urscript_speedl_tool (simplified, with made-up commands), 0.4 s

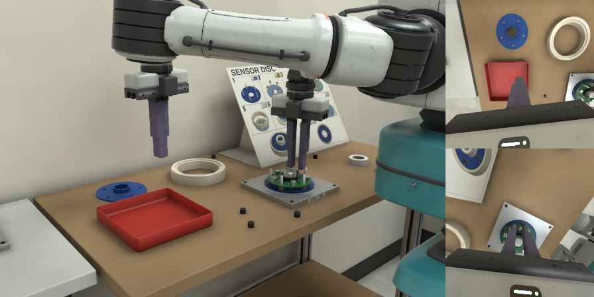R 183 340 1010, 0 100 0, 84 0 -55, 17. L -131 264 863, 0 100 0, 68 0 73, 0. Base. Camera 1236, 0 29 96, 100 0 0

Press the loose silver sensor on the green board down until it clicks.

right: speedl(in_tool([0.000, 0.000, 0.007, 0.00, 0.00, 0.00]), a=5)
right: rq_move(255)
left: speedl(in_tool([0.000, 0.000, 0.000, 0.00, 0.00, 0.00]), a=5)
left: rq_move(255)
set_base([0.000, 0.000, 0.000])
